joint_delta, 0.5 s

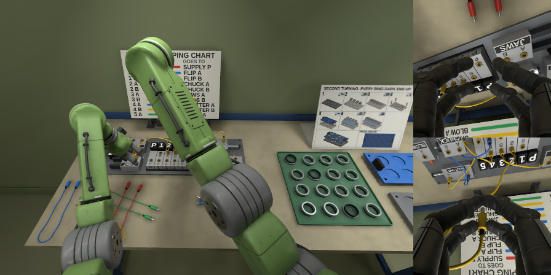R joints -36 34 70 20 27 -131 -5, 617 90 335, 46 -10 -88, 18 98 -2, 0, tips 18 -5 147, 18 6 148, -18 12 147, -18 -12 147. L joints 15 0 63 59 64 -138 -72, 584 279 159, 28 -13 -95, 42 91 0, 21, tips 18 19 147, 18 -18 147, -18 -19 147, -18 18 147. Torso joints 773. Base. Head 0 46. Camera 115 3 741, 70 0 -72, 0 -100 0

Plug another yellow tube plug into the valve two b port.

R553311636586599467348500t500506497i500490495m500491497r500509497 L500501499499500501499501t500500500i500500500m500500500r500501500 B500500500
